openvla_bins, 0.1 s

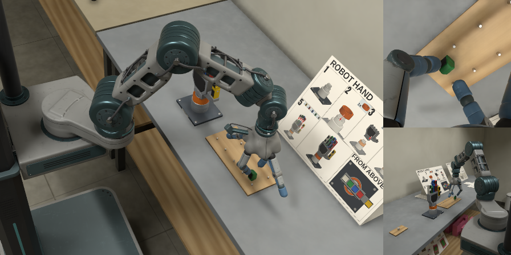R 185 114 1457, -9 68 73, 82 -36 44, 30, tips 0 -25 158, 124 0 138, 0 25 157, -124 0 138. Base. Camera 2044, 9 -67 -73

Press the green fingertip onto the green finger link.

128 133 134 128 128 128 48 128 128 128 128 128 128 128 128 128 128 128 128 128 128 128
